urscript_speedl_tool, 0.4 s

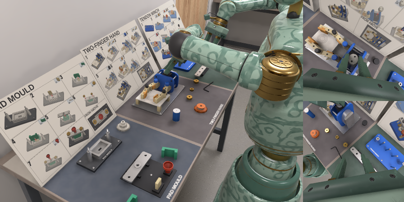R 285 583 1270, -39 89 -24, -51 1 86, 45. L 75 628 1125, -51 86 6, 10 0 99, 28. Base. Camera 1539, 0 58 81, 100 0 0

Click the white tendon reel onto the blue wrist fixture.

speedl(in_tool([0.000, 0.000, 0.000, 0.00, 0.00, 0.00]), a=5) # right
rq_move(151) # right
speedl(in_tool([0.005, 0.000, -0.008, 0.00, -0.01, -0.01]), a=5) # left
rq_move(165) # left
set_base([0.000, 0.000, 0.000])
